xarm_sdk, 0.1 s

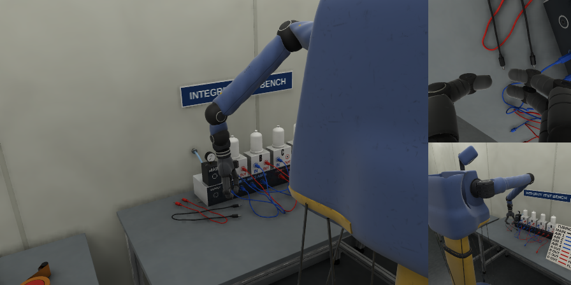R 697 -56 110, -11 -9 -99, 69 -73 -1, 24, tips 0 -24 159, 15 22 160, -15 22 160. Base. Camera -361 719 799, 79 -52 -32, -57 -82 -6
arm.set_servo_cartesian([696.6, -56.0, 110.2, -179.5, 8.2, 43.4])
arm.set_gripper_position(133)
arm.move_thumb(0.0, -23.8, 158.7)
arm.move_index(15.2, 22.5, 159.9)
arm.move_middle(-15.2, 22.4, 160.2)
base.move(0.0, 0.0, 0.0)

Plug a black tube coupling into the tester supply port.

arm.set_servo_cartesian([699.4, -53.9, 81.7, -180.0, 8.0, 54.9])
arm.move_thumb(0.0, -24.0, 158.8)
arm.move_index(15.2, 22.6, 159.8)
arm.move_middle(-15.2, 22.6, 160.0)
